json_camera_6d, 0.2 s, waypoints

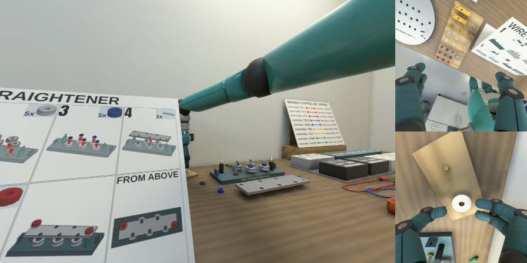R -59 141 537, 1 100 5, -33 -4 94, 47, tips 0 -32 129, 12 31 130, -12 31 131. L -464 -177 1, 0 100 4, 75 -2 66, 126, tips 0 75 145, 12 -74 147, -12 -74 147. Base. Head -41 2. Camera 200, 0 -100 -4
{"right": {"position": [-0.059, 0.141, 0.537], "rotation": [-0.943, 0.027, -0.331, -0.332, -0.040, 0.942], "gripper": 0.047, "thumb": [0.000, -0.032, 0.129], "index": [0.012, 0.031, 0.130], "middle": [-0.012, 0.031, 0.131]}, "left": {"position": [-0.464, -0.177, 0.001], "rotation": [-0.662, -0.026, 0.749, 0.750, -0.024, 0.662], "gripper": 0.126, "thumb": [0.000, 0.075, 0.145], "index": [0.012, -0.074, 0.147], "middle": [-0.012, -0.074, 0.147]}, "base": [0.000, 0.000, 0.000], "head": [-0.721, 0.037]}

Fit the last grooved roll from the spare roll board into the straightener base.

{"right": {"position": [-0.060, 0.151, 0.538], "rotation": [-0.943, 0.027, -0.331, -0.332, -0.040, 0.942], "gripper": 0.047, "thumb": [0.000, -0.032, 0.129], "index": [0.012, 0.031, 0.130], "middle": [-0.012, 0.031, 0.131]}, "left": {"position": [-0.464, -0.177, 0.001], "rotation": [-0.662, -0.026, 0.749, 0.750, -0.024, 0.661], "gripper": 0.126, "thumb": [0.000, 0.075, 0.145], "index": [0.012, -0.074, 0.147], "middle": [-0.012, -0.074, 0.147]}, "base": [0.000, 0.000, 0.000], "head": [-0.720, 0.037]}
